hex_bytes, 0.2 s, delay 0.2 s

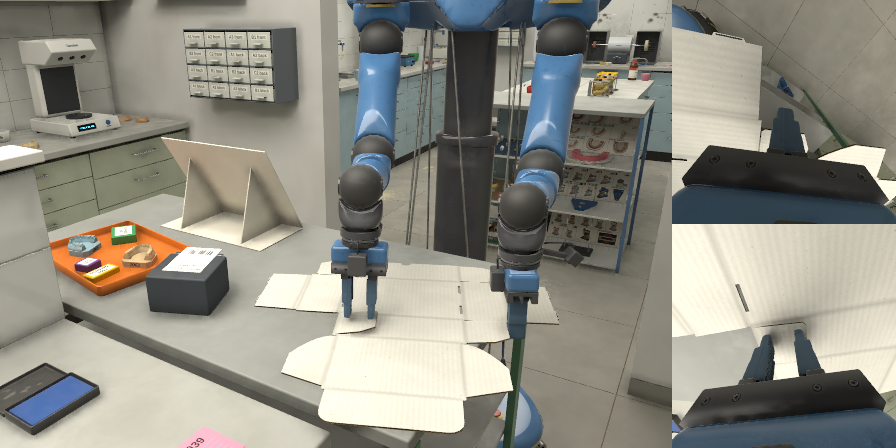R 32 501 904, -2 99 -10, 99 0 -16, 31. L 298 521 857, 3 100 -4, -16 -4 -99, 0. Base. Camera 526, -1 35 94, 100 2 0

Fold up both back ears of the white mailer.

800800800800800800AB97C680876A7F173F7E9FCB800800800
